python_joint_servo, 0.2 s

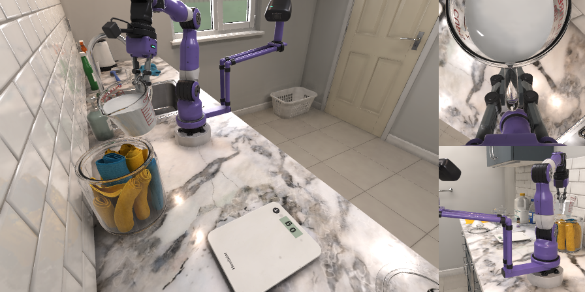R joints 47 -24 103 -2 80 1, 167 -178 304, 24 -25 -94, -73 -68 0, 8. Camera 742 -251 498, -73 37 -58, 47 88 -3
arm.servo_j([0.828, -0.412, 1.798, -0.029, 1.397, 0.020])
arm.gripper.move(0.008)

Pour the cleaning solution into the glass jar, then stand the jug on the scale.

arm.servo_j([0.835, -0.393, 1.756, -0.050, 1.428, 0.035])
arm.gripper.move(0.000)
